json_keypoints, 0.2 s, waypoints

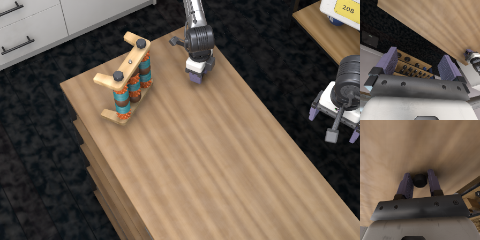R 340 -397 14, 0 0 -100, -99 -16 0, 36. L 508 89 385, 0 0 -100, 0 -100 0, 94. Camera 1292 206 1516, -44 -31 -85, -58 81 0
{"right": {"points": [340.2, -396.8, 134.1, 367.6, -392.2, 14.1, 312.8, -401.3, 14.1]}, "left": {"points": [508.0, 88.7, 504.7, 508.0, 31.7, 384.7, 508.0, 145.7, 384.7]}}

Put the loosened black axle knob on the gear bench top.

{"right": {"points": [340.6, -396.7, 134.6, 370.1, -391.6, 14.5, 310.3, -401.7, 14.7]}, "left": {"points": [508.0, 88.8, 504.9, 508.1, 31.8, 384.9, 507.9, 145.8, 384.9]}}
